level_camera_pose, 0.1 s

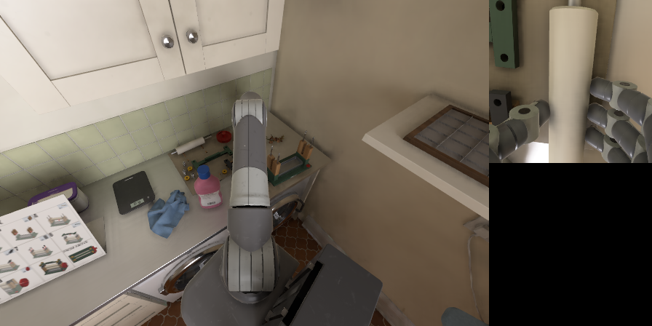R 16 808 816, -10 99 -8, 81 12 57, 37, tips 0 -33 175, 30 27 178, 0 27 178, -30 27 178. Base. Head -49 49. Camera 861, 0 76 65, 100 0 0
R504702454490599492581512557037t500500500i500500500m500500500r500500500 B500500500 E500500

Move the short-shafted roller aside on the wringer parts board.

R504703454490599493581512557022t500529489i500484495m500482495r500483495 E501500
